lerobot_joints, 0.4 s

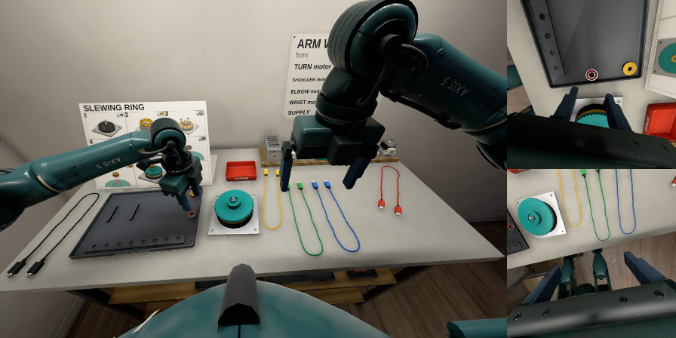R joints 95 39 -66 123 -71 110 -92, 327 -133 255, 0 0 -100, 0 -100 0, 110. L joints 76 41 -77 107 -99 96 -43, 439 156 87, 0 0 -100, 95 -30 0, 47. Torso joints 407. Base. Camera 113 -5 482, 75 -4 -66, -6 -100 0
{"right_j1.pos": 95.1, "right_j2.pos": 39.2, "right_j3.pos": -65.6, "right_j4.pos": 123.2, "right_j5.pos": -70.6, "right_j6.pos": 110.4, "right_j7.pos": -91.6, "right_grip.pos": 100, "left_j1.pos": 75.7, "left_j2.pos": 40.7, "left_j3.pos": -77.0, "left_j4.pos": 106.6, "left_j5.pos": -99.3, "left_j6.pos": 96.4, "left_j7.pos": -43.5, "left_grip.pos": 42, "t1.pos": 406.8, "forward.pos": 0.0, "left.pos": 0.0, "turn_left.pos": 0.0}

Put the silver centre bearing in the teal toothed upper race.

{"right_j1.pos": 95.1, "right_j2.pos": 39.2, "right_j3.pos": -65.6, "right_j4.pos": 123.2, "right_j5.pos": -70.6, "right_j6.pos": 110.4, "right_j7.pos": -91.6, "right_grip.pos": 100, "left_j1.pos": 72.3, "left_j2.pos": 42.6, "left_j3.pos": -77.5, "left_j4.pos": 106.4, "left_j5.pos": -102.3, "left_j6.pos": 93.8, "left_j7.pos": -30.5, "left_grip.pos": 42, "t1.pos": 406.9, "forward.pos": -0.1, "left.pos": 0.0, "turn_left.pos": 0.0}
